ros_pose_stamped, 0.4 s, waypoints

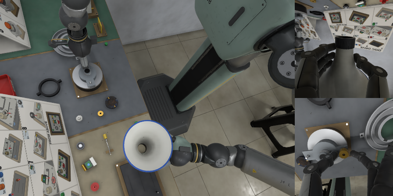R 520 -116 88, 0 0 -100, -5 -100 0, 28, tips 0 -23 145, 23 100 132, 0 22 146, -23 102 129. L 427 282 175, 89 -44 -12, 45 89 3, 38, tips 0 29 145, 23 -25 146, 0 -26 146, -23 -33 146. Base. Camera 550 296 766, -30 -26 -92, -92 35 20
right_pose: {position: {x: 0.5199, y: -0.1163, z: 0.0878}, orientation: {x: 1.000, y: -0.026, z: -0.001, w: 0.001}}
right_gripper: {position: 0.0280}
right_thumb: {thumb_x: 0.0000, thumb_y: -0.0234, thumb_z: 0.1447}
right_index: {index_x: 0.0230, index_y: 0.0997, index_z: 0.1318}
right_middle: {middle_x: 0.0000, middle_y: 0.0223, middle_z: 0.1463}
right_ring: {ring_x: -0.0230, ring_y: 0.1022, ring_z: 0.1292}
left_pose: {position: {x: 0.4270, y: 0.2819, z: 0.1746}, orientation: {x: 0.184, y: 0.724, z: -0.141, w: 0.650}}
left_gripper: {position: 0.0376}
left_thumb: {thumb_x: 0.0000, thumb_y: 0.0293, thumb_z: 0.1446}
left_index: {index_x: 0.0230, index_y: -0.0246, index_z: 0.1462}
left_middle: {middle_x: 0.0000, middle_y: -0.0260, middle_z: 0.1463}
left_ring: {ring_x: -0.0230, ring_y: -0.0327, ring_z: 0.1461}
base: {forward: 0.0000, left: 0.0000, turn_left: 0.000}

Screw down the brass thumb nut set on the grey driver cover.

right_pose: {position: {x: 0.5190, y: -0.1156, z: 0.0873}, orientation: {x: 0.925, y: 0.380, z: -0.001, w: 0.001}}
right_gripper: {position: 0.0204}
right_thumb: {thumb_x: 0.0000, thumb_y: -0.0194, thumb_z: 0.1447}
right_index: {index_x: 0.0230, index_y: 0.1028, index_z: 0.1288}
right_middle: {middle_x: 0.0000, middle_y: 0.0183, middle_z: 0.1463}
right_ring: {ring_x: -0.0230, ring_y: 0.1020, ring_z: 0.1294}
left_pose: {position: {x: 0.4269, y: 0.2816, z: 0.1745}, orientation: {x: 0.184, y: 0.724, z: -0.141, w: 0.649}}
left_gripper: {position: 0.0232}
left_thumb: {thumb_x: 0.0000, thumb_y: 0.0198, thumb_z: 0.1421}
left_index: {index_x: 0.0230, index_y: -0.0206, index_z: 0.1452}
left_middle: {middle_x: 0.0000, middle_y: -0.0183, middle_z: 0.1444}
left_ring: {ring_x: -0.0230, ring_y: -0.0278, ring_z: 0.1455}
base: {forward: 0.0001, left: 0.0001, turn_left: 0.000}
